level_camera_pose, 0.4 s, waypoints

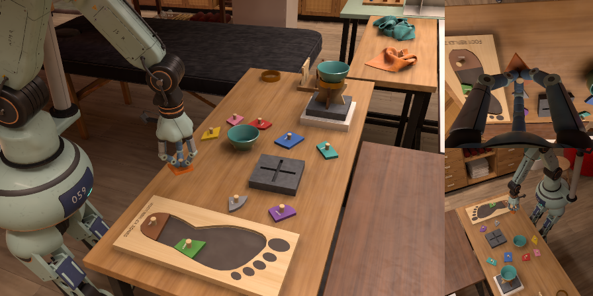R -153 612 809, 0 100 1, 83 0 56, 6, tips 0 -9 145, 11 6 145, -10 6 145. Base. Camera 1570, -4 58 81, 100 7 0
R462653452500600501583500556006t500500500i500500500m500500500 B500500500

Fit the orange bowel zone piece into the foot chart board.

R459653426500600500600500510000t500513492i482490488m519491488
